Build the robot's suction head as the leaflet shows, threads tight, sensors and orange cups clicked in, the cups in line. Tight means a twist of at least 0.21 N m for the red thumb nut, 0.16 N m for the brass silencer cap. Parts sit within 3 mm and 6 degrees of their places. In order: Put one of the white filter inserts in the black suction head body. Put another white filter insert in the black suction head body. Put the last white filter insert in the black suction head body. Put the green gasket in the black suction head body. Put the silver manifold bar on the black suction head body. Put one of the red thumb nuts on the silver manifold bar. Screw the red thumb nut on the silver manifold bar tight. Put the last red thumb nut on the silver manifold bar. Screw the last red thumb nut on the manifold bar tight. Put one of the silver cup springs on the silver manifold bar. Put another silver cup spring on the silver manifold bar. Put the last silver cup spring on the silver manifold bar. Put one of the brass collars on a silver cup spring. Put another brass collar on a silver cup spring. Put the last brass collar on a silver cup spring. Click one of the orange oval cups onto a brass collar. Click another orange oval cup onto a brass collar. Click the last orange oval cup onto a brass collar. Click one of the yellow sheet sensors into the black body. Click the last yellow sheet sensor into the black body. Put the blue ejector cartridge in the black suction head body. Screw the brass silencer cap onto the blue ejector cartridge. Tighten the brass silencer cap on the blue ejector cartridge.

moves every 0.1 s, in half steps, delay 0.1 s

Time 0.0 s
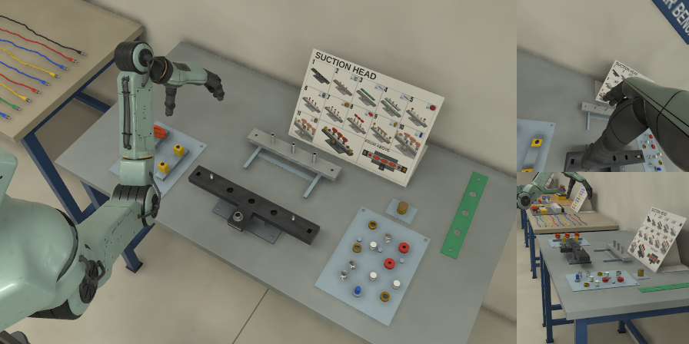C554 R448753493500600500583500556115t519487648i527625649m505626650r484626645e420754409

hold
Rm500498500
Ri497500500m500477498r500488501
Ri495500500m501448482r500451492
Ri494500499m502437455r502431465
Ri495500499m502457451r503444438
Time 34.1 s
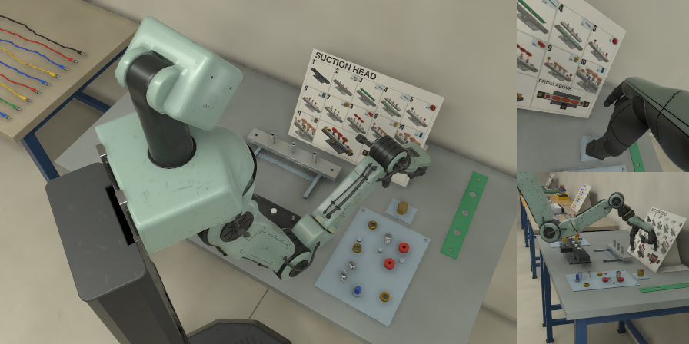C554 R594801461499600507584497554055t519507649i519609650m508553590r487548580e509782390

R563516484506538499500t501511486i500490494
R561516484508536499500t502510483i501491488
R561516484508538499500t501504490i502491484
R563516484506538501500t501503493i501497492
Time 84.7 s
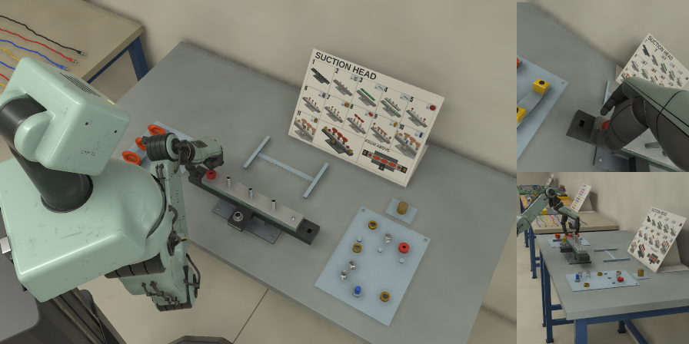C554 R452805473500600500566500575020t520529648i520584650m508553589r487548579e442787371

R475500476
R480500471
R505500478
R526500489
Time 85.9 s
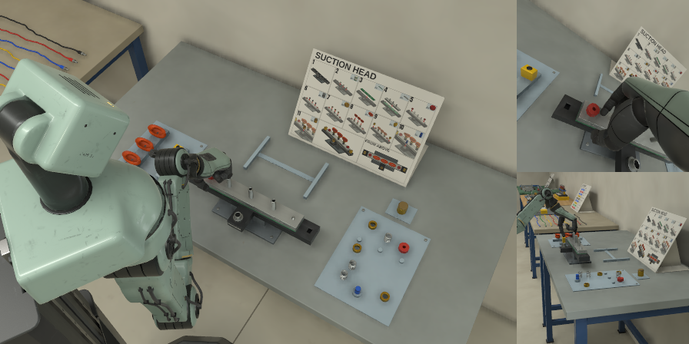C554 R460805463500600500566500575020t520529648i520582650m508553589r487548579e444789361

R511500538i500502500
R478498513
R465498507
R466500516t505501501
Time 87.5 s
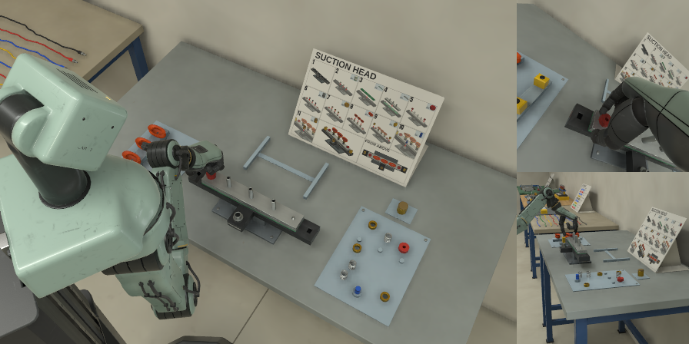C554 R453805468500600501565500576022t520529649i523587651m508553589r487548579e443788366

R522502455i497494499
R515500482i499492499
R522500519i500496499
R515502540
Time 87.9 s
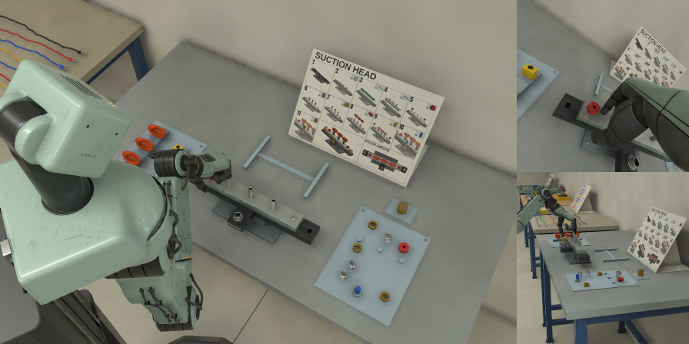C554 R458805461500600500566500575021t520528649i519585650m508553589r487548579e444789360

R488500543i500499500
R476500529500484500500
R485498510500454500500
R496498499502434500500
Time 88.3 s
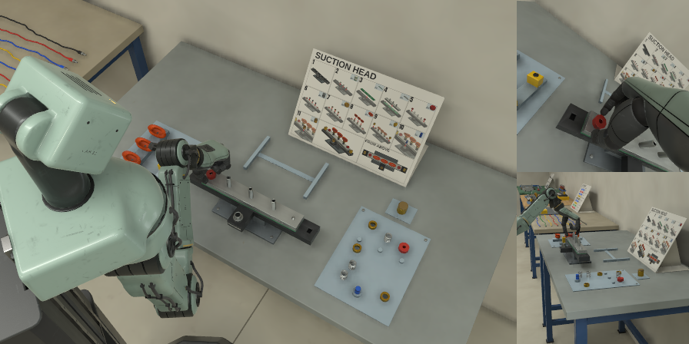C554 R456805469500600499554501584021t520528649i520584650m508553589r487548579e444788366

R502500498502428500500
R504502499500428500500
R502500500500428502500
R500498500502436502500t500503500i501497500
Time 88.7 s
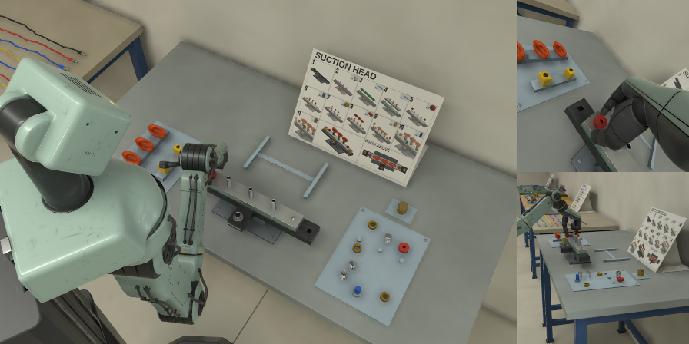C554 R456805469501600499508501600021t520528649i520584650m508553589r487548579e446788364

R500500500502464502500t500505500i501494500
Rt500505500
R500500498500500500500t499505500i500494500
Rt500505500i500499500
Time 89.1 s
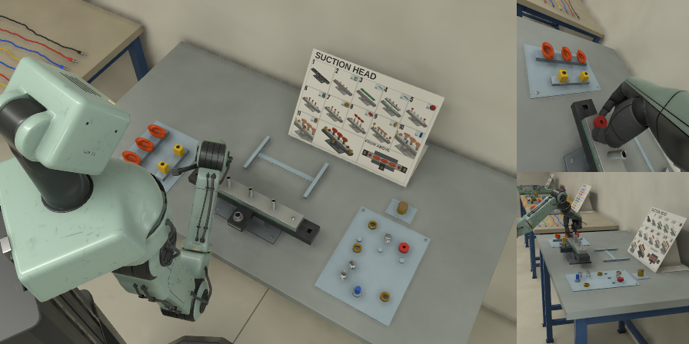C554 R456805469500600500485500599013t520533649i521579651m508553589r487548579e448788366

Rt500506498i501492498
Rt502516495i503481494m500500497r500501497
Rt503526491i505472490m500500496r500500496
Rt503527490i505471489m500500496
Rt502528490m500500496r500500497
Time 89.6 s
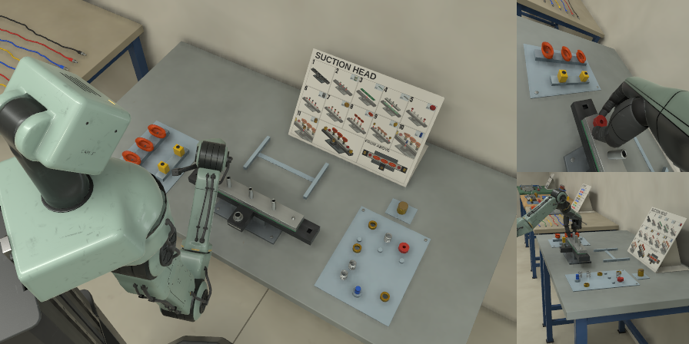C554 R456805469500600500486500599011t520535648i521577650m508553586r487549577e448788366

Ri504471489m500500496r500500497
R498500500500504500500m500500496r500500497
R500498500500516500500m500500496r500501497
R498498500500528500500m500500496r500501497
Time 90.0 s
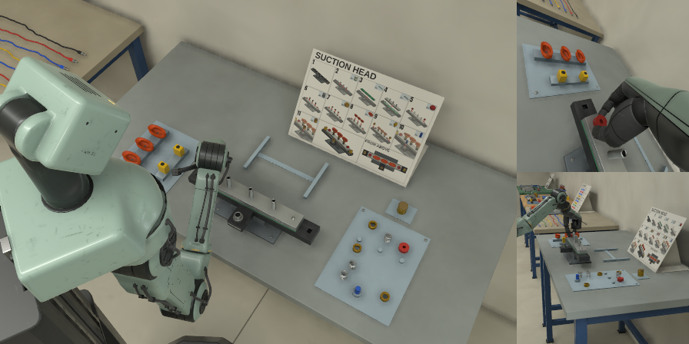C554 R457805469500600500487500599010t520536648i522577650m508553581r487548573e448788366

R498500500500534500500
R500500500500534500500t505527491m500501497r500501497
R502498498500534500500
R502498498500534500500t508527491r500501498
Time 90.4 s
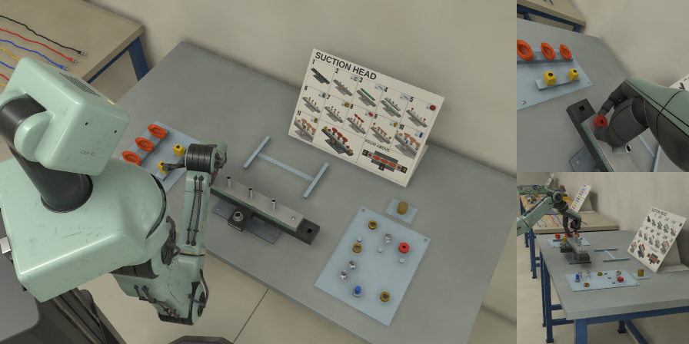C554 R456805469500600500511500599010t516536648i524577650m508553577r487550569e447788363

R502500498500534498500t510527491r500502499
R502500498500534498500
R502498498498534500500t513528490
R502498498498534500500
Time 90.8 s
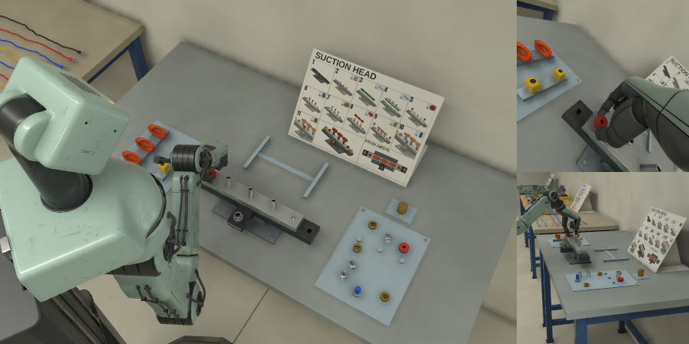C554 R456805469500600501536499593009t514537648i524576650m508554576r486552567e445788363

R502500498500536500500t514528490
R503500496500532498500
R503500496498518498500t516528490
R502500498498506500500
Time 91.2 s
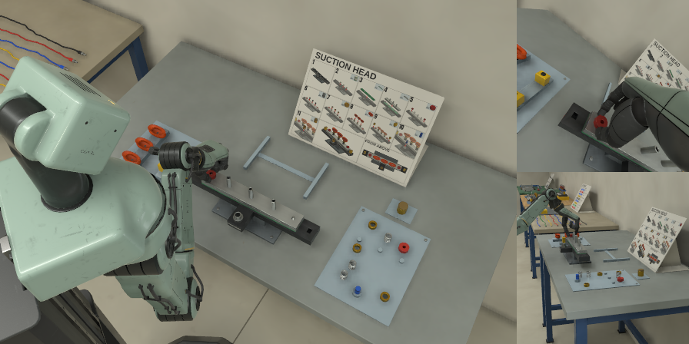C554 R456805469500600501558499582009t514537648i525576650m508554576r486552567e444788365

hold
Rt518528490
R503500496498506500500
R501498496498520500500
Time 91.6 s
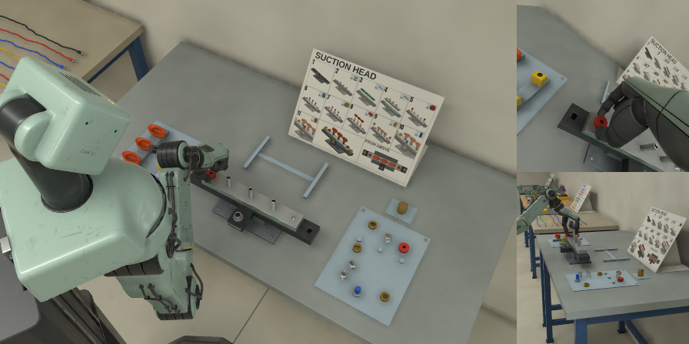C554 R456805469500600500559499581010t514536648i525576650m508554576r486552567e444788366

R500498498500530500500
R500500498500534500500t518529489
R500500498498532500500
R500500498498520500500
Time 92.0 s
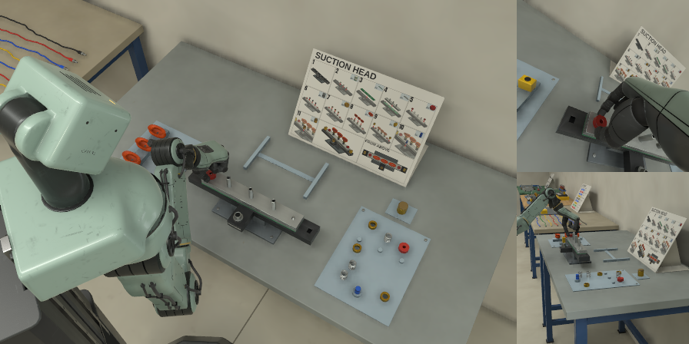C554 R457805469500600500575499566010t516536648i525576650m508554576r486552567e443787370

hold
hold
Rt513519494i500480493
Rt503505499i499495499
Rt500499500i500501500
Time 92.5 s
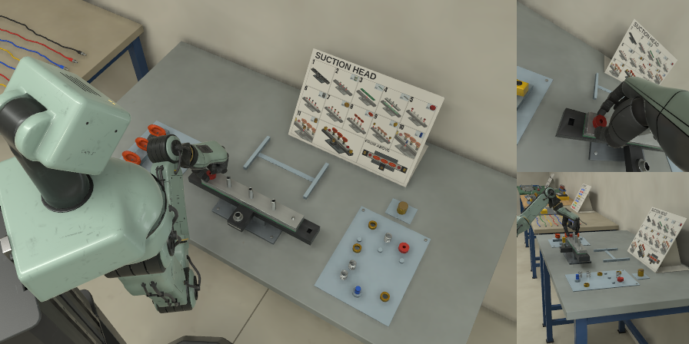C554 R457805469500600500578500563010t515536648i525576650m508554576r486552567e443787370

hold
Rt501499500
Rt501499500i500500499
Rt501496500i500502500
R500498500t503493500i499506500m500499505r500498504
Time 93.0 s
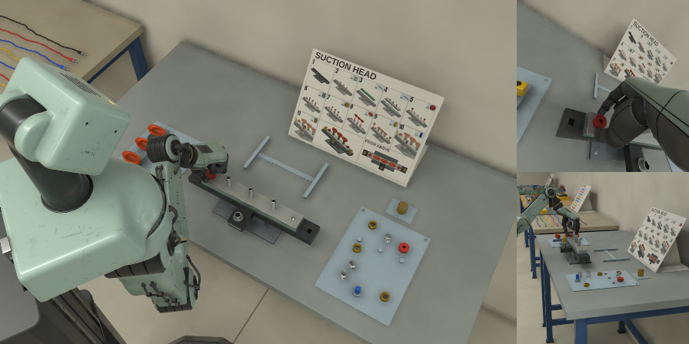C554 R456805469500600500578500562014t515534648i525579650m508554576r486552567e443787370

Rt503495501i496506500m500499507r500497507
R500498500500494500500t503498501i496503500m500500507r500497508
R500498500500468500500i497500499m500500507r500499507
R500500500500440500500i498499500m500499506r500500505
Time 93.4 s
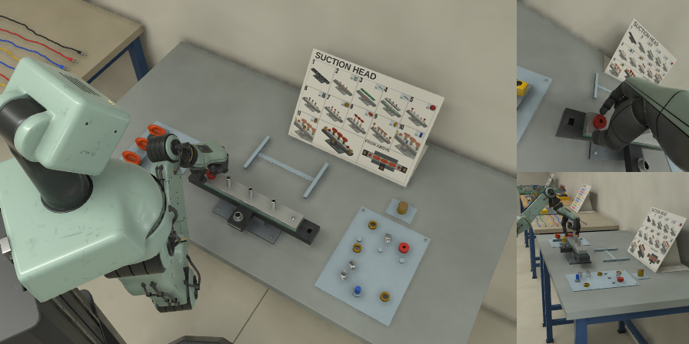C554 R456805469500600500577500563022t518528649i522585650m508553583r487549574e443787370

R500500498500428500500i499499500m500499505r500500503
R500498500502428502500
R500500500502430502500r500500501
R500500500502430500500
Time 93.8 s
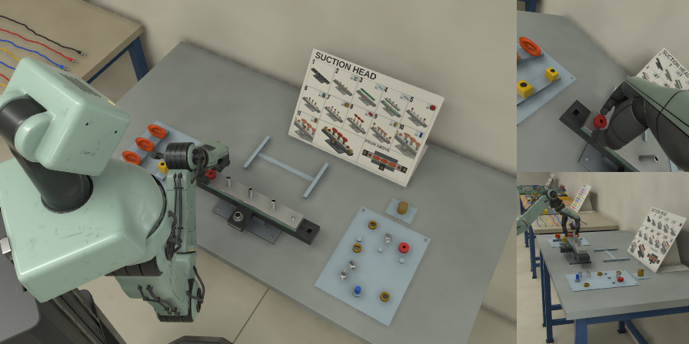C554 R456805469501600499538501593021t519528649i520584650m508552589r487549579e445788364

R502500500500430500500
R502498500500444502500t501505500i500496500
R502500500502472502500t500506500i500494500
Rt500506500i500494500
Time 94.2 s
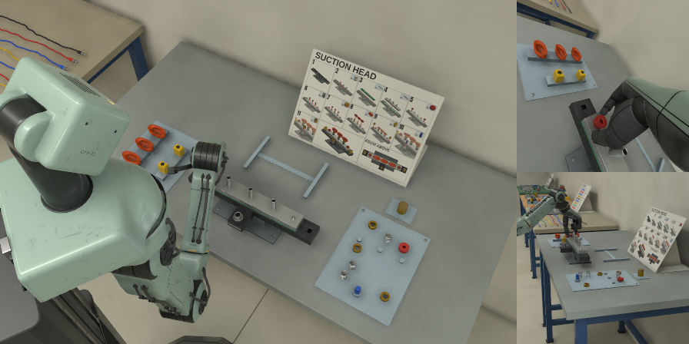C554 R456805469501600500489501599019t519529649i520583650m508552589r487549580e448788366

R498502500t500505500i501494500
Rt500502500i500499500
Rt502510497i502489497m500500499r500500499
Rt503520493i504479493m500500496r500500496
